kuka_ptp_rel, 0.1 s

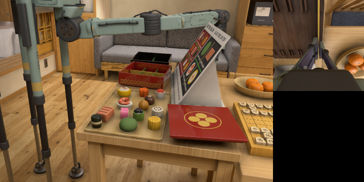R joints -1 95 -89 36 92 -94 -53, 892 231 794, 0 0 -100, 100 0 0, 3. Torso joints 560. Base. Camera 751 -1067 1133, -18 91 -37, 98 21 2

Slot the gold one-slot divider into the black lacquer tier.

PTP_REL {A1 -0.14, A2 0.40, A3 0.21, A4 -0.31, A5 0.03, A6 -0.46, A7 -0.13}
GRIP(0.0)
